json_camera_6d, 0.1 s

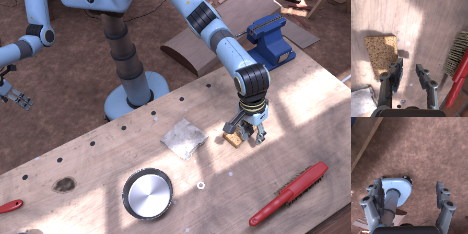R -677 -56 1050, 9 52 85, -96 -19 22, 104. L 239 64 750, 24 67 70, 58 48 -65, 30. Camera 1626, -9 -53 -85
{"right": {"position": [-0.677, -0.056, 1.050], "rotation": [-0.282, 0.829, -0.482, -0.955, -0.195, 0.223], "gripper": 0.104}, "left": {"position": [0.239, 0.064, 0.750], "rotation": [0.777, -0.567, 0.275, 0.583, 0.481, -0.655], "gripper": 0.030}}

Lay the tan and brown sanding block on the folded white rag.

{"right": {"position": [-0.677, -0.056, 1.050], "rotation": [-0.281, 0.830, -0.482, -0.955, -0.195, 0.223], "gripper": 0.104}, "left": {"position": [0.233, 0.050, 0.747], "rotation": [0.776, -0.569, 0.271, 0.600, 0.534, -0.596], "gripper": 0.049}}
